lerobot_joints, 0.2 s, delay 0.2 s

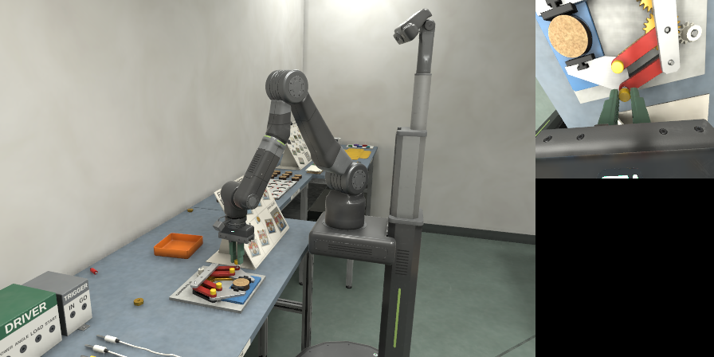R joints -55 48 99 1 33 -26, 363 322 63, -1 0 -100, 98 -17 -1, 16. Torso joints 534. Base. Camera -125 1458 644, 31 -92 -24, -95 -32 0
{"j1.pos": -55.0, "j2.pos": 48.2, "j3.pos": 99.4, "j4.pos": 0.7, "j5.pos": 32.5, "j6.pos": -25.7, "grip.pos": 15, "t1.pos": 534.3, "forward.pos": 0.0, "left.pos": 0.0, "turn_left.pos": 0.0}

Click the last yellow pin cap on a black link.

{"j1.pos": -54.8, "j2.pos": 50.7, "j3.pos": 99.3, "j4.pos": 0.8, "j5.pos": 30.2, "j6.pos": -25.9, "grip.pos": 0, "t1.pos": 534.2, "forward.pos": -0.1, "left.pos": 0.1, "turn_left.pos": 0.0}
